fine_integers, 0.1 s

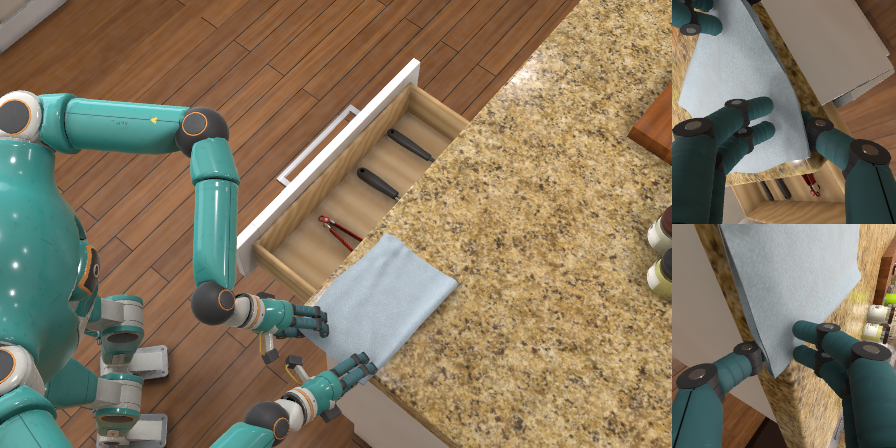R 642 -214 221, 69 45 -56, 47 31 83, 13, tips 0 -15 145, 12 15 147, -12 15 147. L 562 -130 224, 67 -1 -75, -75 -1 -67, 13, tips 0 15 145, 12 -17 146, -12 -15 147. Camera 581 -570 1591, 3 43 -90, 100 -8 -1
64213,-21362,22085,11652,21454,11332,1296,0,-1512,14540,1152,1503,14676,-1152,1484,14695,56205,-12960,22381,-18088,17928,-6973,1317,0,1461,14538,1152,-1666,14634,-1151,-1465,14673

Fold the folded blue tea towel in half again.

64086,-21548,22184,11660,21445,11314,363,0,-1012,14540,1152,1003,14676,-1151,884,14695,56092,-13046,22482,-18087,17922,-6970,473,0,961,14538,1151,-1266,14634,-1151,-965,14673
